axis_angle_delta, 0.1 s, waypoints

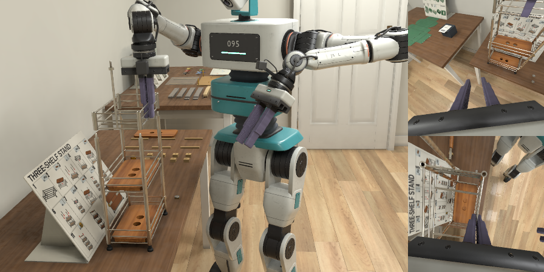R 560 -39 388, 0 0 -100, -48 88 0, 4. L 472 233 322, 57 -29 -77, -46 -89 0, 32. Base. Camera 1511 842 729, -77 -56 -31, -57 82 -4

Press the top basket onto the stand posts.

right position: -0.1 -0.1 -0.2; rotation: -0.46 -0.82 -0.33 0.2; gripper: 0.0
left position: 0.0 0.0 0.0
base: 0.0 0.0 0.0
